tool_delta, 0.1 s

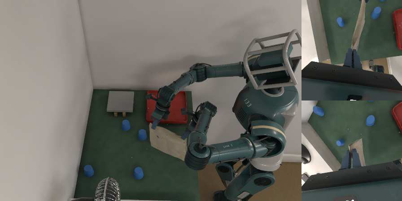R 29 1366 1033, -27 95 -17, 40 27 88, 7. L 173 1364 969, -45 89 -7, 40 27 88, 3. Base. Camera 2421, 1 75 66, 100 -1 0

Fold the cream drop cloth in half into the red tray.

R506511497505503510500 L505498503504502511497 B500500500
